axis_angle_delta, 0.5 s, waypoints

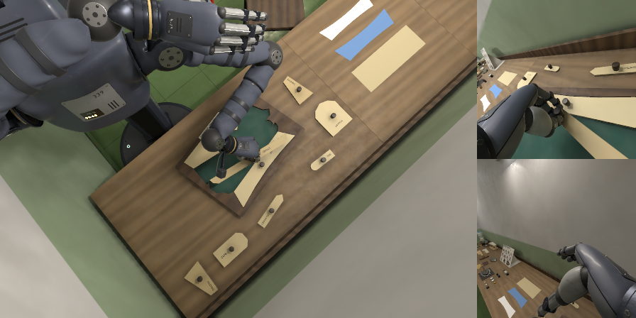R 210 352 699, -25 73 -64, 79 54 30, 96, tips 15 -12 123, 21 106 124, 4 106 125, -13 107 122, -28 104 102. L 370 336 83, 10 3 -99, -37 -93 -6, 0, tips 14 -42 122, 24 -66 127, 4 -48 122, -12 -51 122, -28 -52 110. Camera 524 212 1181, -15 8 -99, 43 91 1

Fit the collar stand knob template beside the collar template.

right position: -0.1 0.0 0.0; rotation: -0.07 -0.06 1.00 0.1; thumb: 0.0 0.0 0.0
left position: -0.2 1.8 -2.7; rotation: 0.02 0.01 1.00 8.9; gripper: 0.0; thumb: 0.2 -2.3 -1.1; index: -0.4 2.6 -0.9; middle: 0.1 -0.1 0.0; ring: 0.0 -0.1 0.0; little: 0.0 0.0 0.0
